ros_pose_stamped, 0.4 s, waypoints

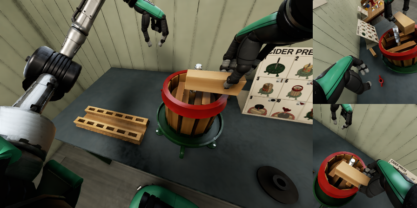R 441 -25 309, 1 11 -99, 99 13 2, 28, tips 16 24 124, 22 67 126, 4 67 125, -12 67 122, -28 63 109. L 608 230 320, 0 0 -100, -42 91 0, 26, tips 14 -22 124, 24 -62 125, 7 -62 125, -10 -42 56, -21 -41 51. Base. Camera 176 35 468, 60 32 -73, 38 -92 -9
right_pose: {position: {x: 0.4407, y: -0.0250, z: 0.3086}, orientation: {x: -0.660, y: -0.749, z: -0.044, w: 0.035}}
right_gripper: {position: 0.0280}
right_thumb: {thumb_x: 0.0158, thumb_y: 0.0240, thumb_z: 0.1243}
right_index: {index_x: 0.0217, index_y: 0.0669, index_z: 0.1259}
right_middle: {middle_x: 0.0038, middle_y: 0.0670, middle_z: 0.1252}
right_ring: {ring_x: -0.0122, ring_y: 0.0665, ring_z: 0.1218}
right_little: {little_x: -0.0280, little_y: 0.0630, little_z: 0.1090}
left_pose: {position: {x: 0.6078, y: 0.2304, z: 0.3204}, orientation: {x: -0.213, y: 0.977, z: 0.002, w: 0.001}}
left_gripper: {position: 0.0257}
left_thumb: {thumb_x: 0.0144, thumb_y: -0.0217, thumb_z: 0.1240}
left_index: {index_x: 0.0241, index_y: -0.0624, index_z: 0.1250}
left_middle: {middle_x: 0.0068, middle_y: -0.0622, middle_z: 0.1250}
left_ring: {ring_x: -0.0099, ring_y: -0.0423, ring_z: 0.0560}
left_little: {little_x: -0.0212, little_y: -0.0411, little_z: 0.0513}
base: {forward: 0.0000, left: 0.0000, turn_left: 0.000}

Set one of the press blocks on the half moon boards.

right_pose: {position: {x: 0.4414, y: 0.0083, z: 0.2952}, orientation: {x: -0.659, y: -0.750, z: -0.046, w: 0.036}}
right_gripper: {position: 0.0138}
right_thumb: {thumb_x: 0.0164, thumb_y: 0.0529, thumb_z: 0.1144}
right_index: {index_x: 0.0207, index_y: 0.0492, index_z: 0.1205}
right_middle: {middle_x: 0.0041, middle_y: 0.0593, middle_z: 0.1224}
right_ring: {ring_x: -0.0118, ring_y: 0.0625, ring_z: 0.1208}
right_little: {little_x: -0.0279, little_y: 0.0639, little_z: 0.1090}
left_pose: {position: {x: 0.6080, y: 0.2299, z: 0.3215}, orientation: {x: -0.213, y: 0.977, z: 0.002, w: 0.002}}
left_gripper: {position: 0.0259}
left_thumb: {thumb_x: 0.0146, thumb_y: -0.0219, thumb_z: 0.1240}
left_index: {index_x: 0.0241, index_y: -0.0631, index_z: 0.1250}
left_middle: {middle_x: 0.0068, middle_y: -0.0627, middle_z: 0.1250}
left_ring: {ring_x: -0.0100, ring_y: -0.0425, ring_z: 0.0556}
left_little: {little_x: -0.0208, little_y: -0.0401, little_z: 0.0522}
base: {forward: -0.0003, left: -0.0002, turn_left: 0.000}
